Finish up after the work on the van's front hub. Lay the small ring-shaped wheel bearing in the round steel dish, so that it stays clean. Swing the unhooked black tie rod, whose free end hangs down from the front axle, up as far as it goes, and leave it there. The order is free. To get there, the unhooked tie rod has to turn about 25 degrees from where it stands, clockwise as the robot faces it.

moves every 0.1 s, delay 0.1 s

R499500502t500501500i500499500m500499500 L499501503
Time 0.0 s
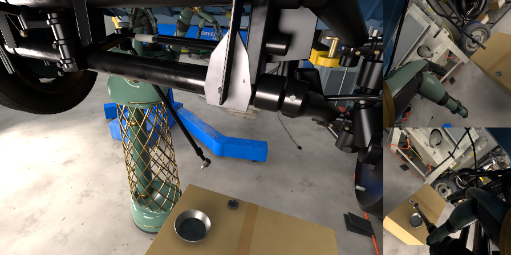C530 R462516446500600500592500461081t513490603i518589604m503589605e447508492 L521528501500600500408500539081t513510603i518411604m503411605e491517555

R502501502499498499500t500509501i500491501m500491500
R508503501497495498500t500511501i500487501m500488500
R515505500496491497500t500507501i500494501m500489500 L499500502
R521506499494488496500t500505500i500496500m500495500
R525507499493486496500t500506500i500497500m500499500
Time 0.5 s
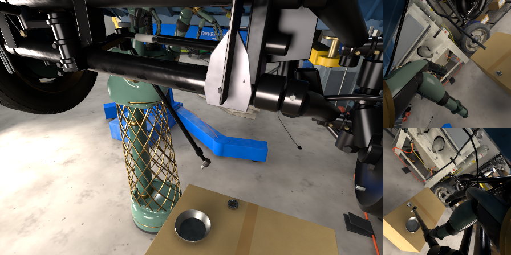C530 R467518446504600496595495470066t513499605i518579606m503577605e449508493 L521528501500600500408500539081t513510603i518411604m503411605e491517555

R526507499492485495500t501521500i500486500m500495500
R527508499491484494500t500507500i500497500m500497500
R527509499491484493500t500496500i500503500m500499500
R527508499492484493500m500502500
R526508499491485494500
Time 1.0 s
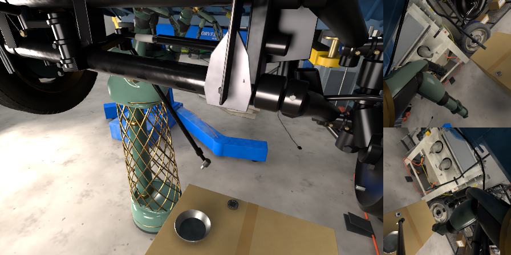C530 R484523444519597483598482504056t513506605i518575606m503575605e454510494 L521528501500600500408500539081t513510603i518411604m503411605e491517555

R526509499491485494500
R526508500491485493500
R526508500490485492500
R526509500490486492500
R525509501490486492500
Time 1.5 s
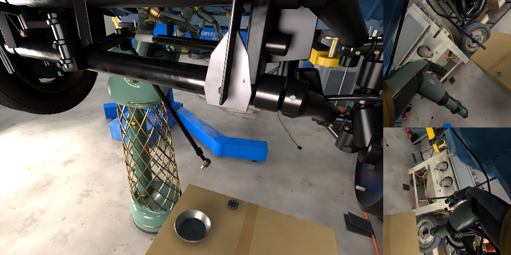C530 R498527442535590475591474532060t513503605i518576606m503576605e457511493 L521528501500600500408500539081t513510603i518411604m503411605e491517555

R525510502490487491500
R524510502489488490500
R522509503489488490500
R521509505489489489500
R522509506489490488500
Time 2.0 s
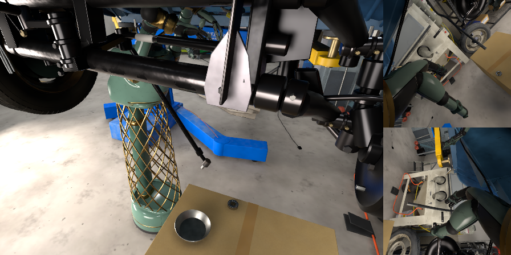C530 R512532442556577469575468558060t513503605i518576606m503576605e460513492 L521528501500600500408500539081t513510603i518411604m503411605e491517555

R521509508488491488500
R518509510488492488500
R515508511488494487500
R511506512487495487500
R505505512487496487500
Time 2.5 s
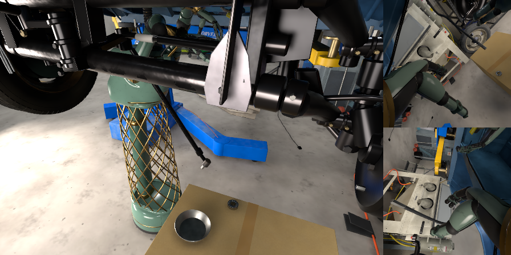C530 R524536446577553464558467575060t513503605i518576606m503576605e464514494 L521528501500600500408500539081t513510603i518411604m503411605e491517555

R500504512487498486500
R494503512488500486500
R488502512488501486500
R482501512488502486500e491495506
R478500513488503486500e488494505
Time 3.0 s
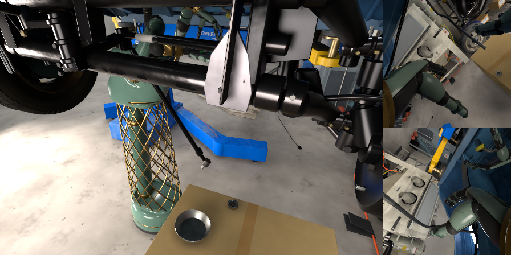C530 R522537451587522456549472583060t513503605i518576606m503576605e464514500 L521528501500600500408500539081t513510603i518411604m503411605e491517555

R475499512488504487500e488494504
R474499511489505488500e486494501
R477499509491504490500e488495497
R482499507493502492500
R488499505496501495500
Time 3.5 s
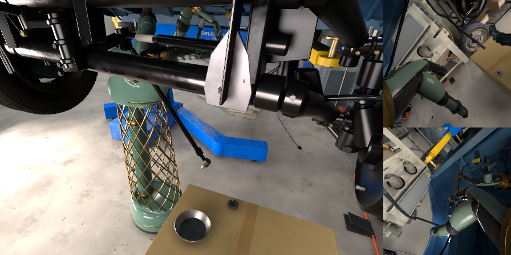C530 R509535456585492448550476584060t513503605i518576606m503576605e456511502 L520528501500600500408500539081t513510603i518411604m503411605e491517555

hold
hold
hold
hold
hold
hold
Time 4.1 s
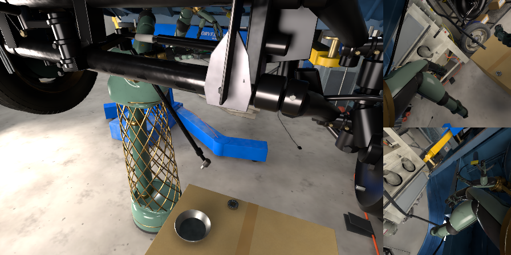C530 R507535456584489447549477584060t513503605i518576606m503576605e455510502 L521528501500600500408500539081t513510603i518411604m503411605e491517555

R498499503
hold
hold
R499500502
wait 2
R499501502 L499502503
R499504502e501505498 L499505503e501506499
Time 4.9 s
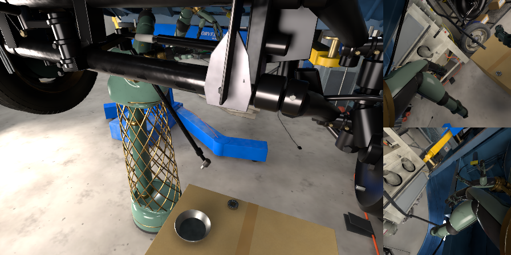C530 R506535457584489447549477584060t513503605i518576606m503576605e455510502 L521528501500600500408500539081t513510603i518411604m503411605e491517555

R499508502e501510499 L499509502e500511497
R499511502e501513499 L499513502e500515497
R499514502e501516499 L499515502e500517498
R500518502e501519498 L499518503e500519499
R500521501e502521497 L499521503e502520501
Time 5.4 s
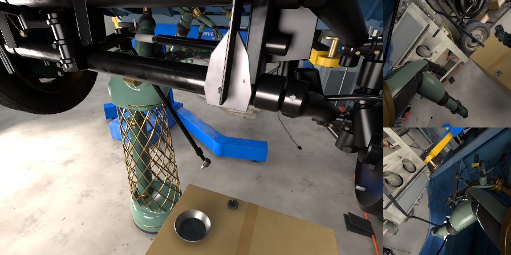C530 R506540457584489447549477584060t513503605i518576606m503576605e455515502 L521534501500600500408500539081t513510603i518411604m503411605e491523555

R499523501e503521496 L499525503e504520503
R499525502e503521495 L499526503e505521504
R499523502e503521496 L499524502e503521501
R499520502e502521498 L499521502e501521499
R499519502e501520499 L499520502e500521498
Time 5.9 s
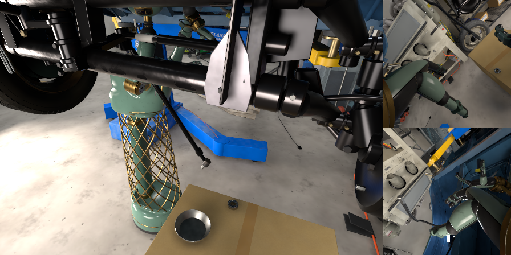C530 R507553457584488447549477584060t513503605i518576606m503576605e455527501 L521546501500600500408500539081t513510603i518411604m503411605e493533557

R499520502e501520499 L499520502e501521498
R499519502e501520499 L499519502e500521498
R499519501e502520498 L499520503e501521499
R499519501e501521499 L499520503e501521498
R500520502e501521499 L499521502e501522498
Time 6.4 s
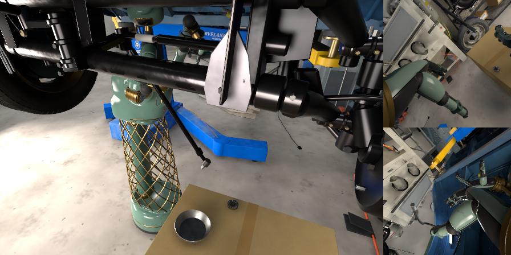C530 R506564457584489447549477584060t513503605i518576606m503576605e455537501 L520557501500600500408500539081t513510603i518411604m503411605e493544557

R500520502e501521499 L499520502e500522498
R499519502e501521499 L499519502e500522497
R499520502e502521498 L499521502e501521499
R499520501e502521498 L499522502e501521500
R499520501e501521498 L499520502e500522498
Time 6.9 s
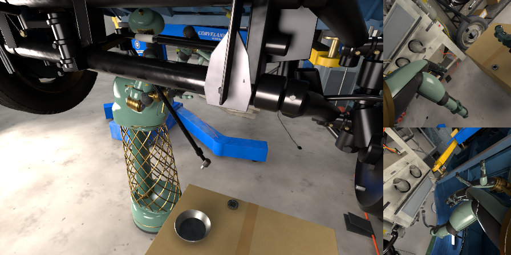C530 R506576457584489447549477584060t513503605i518576606m503576605e455551501 L521569501500600500408500539081t513510603i518411604m503411605e493557557

R499519502e500521499 L499520502e500522497
R499519502e501521499 L499520502e500522498
R499521502e502521498 L499521502e501521499
R499521501e502521498 L500521502e501521499
R500519501e501521499 L500520502e501522498
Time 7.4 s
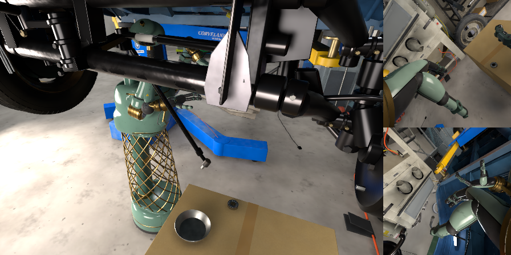C530 R506586457584489447549477584060t513503605i518576606m503576605e455560501 L520579501500600500408500539081t513510603i518411604m503411605e492566557

R500519501e500521499 L499519502e500522498
R499520502e501521498 L499521502e501521499
R499520502e501521499 L499521502e501521499
R499520502e501521499 L499521502e501521499
R499519501e501521499 L499520502e500522498
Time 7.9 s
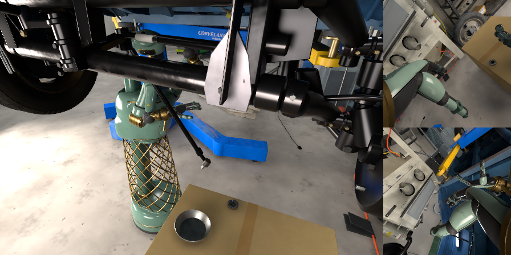C530 R506597457584489447549477584060t513503605i518576606m503576605e455571501 L521590501500600500408500539081t513510603i518411604m503411605e493577557

R499520501e502521498 L499521502e501522499
R500521501e502521498 L499521502e501521499
R500520502e501521499 L500520502e500521498
R499519502e500520500 L499519501e499522497
R499519502e501520499 L499520501e500521498
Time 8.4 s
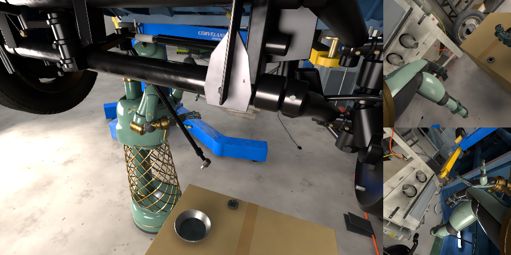C530 R507608457584489447549477584060t513503605i518576606m503576605e455582501 L521602501500600500408500539081t513510603i518411604m503411605e492588557

R499519501e501520498 L499520502e501521499
R499520501e501521498 L500520502e501521499
R499520501e501521499 L500521502e501521499
R500520501e501521499 L499521502e501521499
R500518501e500521500 L499519502e499522497
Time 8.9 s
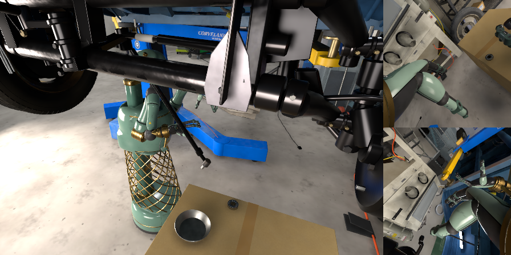C530 R506619457584489447549477584060t513503605i518576606m503576605e455593501 L521613501500600500408500539081t513510603i518411604m503411605e492599557

R499515502e499521502 L499516502e496523493
R499512502e499518503 L499512501e496520492
R499508501e500511500 L499509502e498514495
R499505501e501506498 L499506502e501507498
hold
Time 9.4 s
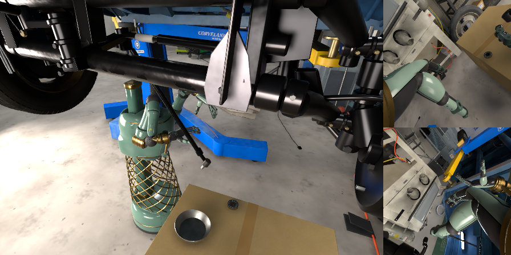C530 R506627457584489447549477584060t513503605i518576606m503576605e454602502 L520620501500600500408500539081t513510603i518411604m503411605e491609555

L500501501
hold
hold
R497499493
R494497485
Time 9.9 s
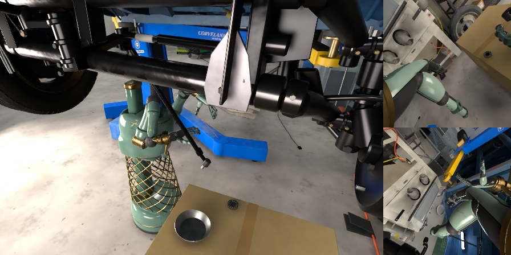C530 R506627457584489447549477584060t513503605i518576606m503576605e454603502 L521621501500600500408500539081t513510603i518411604m503411605e491610554

R491496477
R489495472
R492495469
R497495470
R504496475
